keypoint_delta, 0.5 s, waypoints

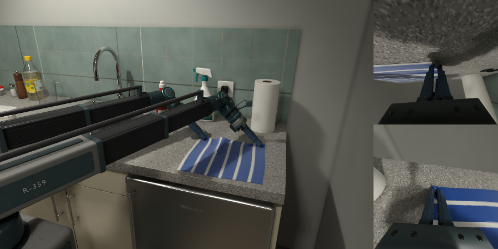R 297 489 995, 68 70 -21, -29 0 -96, 8. L 71 489 1064, 68 70 -22, 30 0 95, 9. Camera 1415, 0 38 93, 100 0 0

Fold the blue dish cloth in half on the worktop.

R497501492498501493503501507 L498501491499501496502501505
